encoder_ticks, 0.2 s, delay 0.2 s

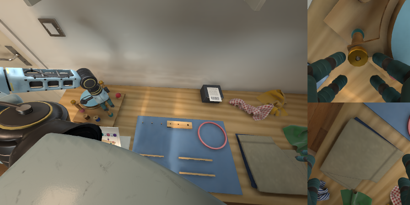R joints 57 95 -60 113 91 -86 -41, 379 -441 282, 0 0 -100, 50 87 1, 112, tips 19 -66 131, 19 66 131, -19 66 131, -19 -66 131. L joints 65 104 -100 122 76 -53 -95, 298 434 140, 8 -3 -100, 45 90 1, 34, tips 18 25 131, 19 -25 131, -19 -24 131, -19 24 131. Torso joints 805. Base. Head 29 57. Camera 115 32 711, 47 26 -84, 48 -88 0
2697,3127,1361,3333,3086,1073,1577,112,19,-66,131,19,66,131,-19,66,131,-19,-66,131,2789,3236,911,3440,2909,1443,967,34,18,25,131,19,-25,131,-19,-24,131,-19,24,131,805,0,0,2048,2374,2700

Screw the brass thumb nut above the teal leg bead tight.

2697,3125,1362,3331,3086,1072,1577,112,19,-66,131,19,66,131,-19,66,131,-19,-66,131,2785,3237,910,3439,2900,1449,1078,33,19,25,131,19,-25,131,-19,-24,131,-19,24,131,804,0,0,2048,2374,2699
